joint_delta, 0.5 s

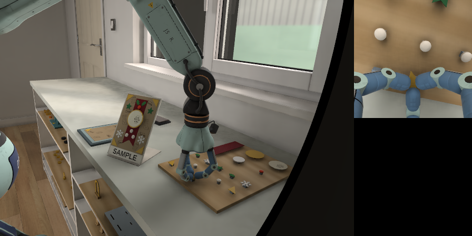R joints 31 46 92 8 34 66, 438 -287 19, 0 0 -100, -23 -97 0, 8, tips 0 -12 132, 11 6 133, -10 6 132. Torso joints 258. Base. Camera 60 -741 373, 55 78 -31, 83 -56 4

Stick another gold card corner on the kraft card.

R464471487485539550496t500501499i498499499m501499499 B500500500
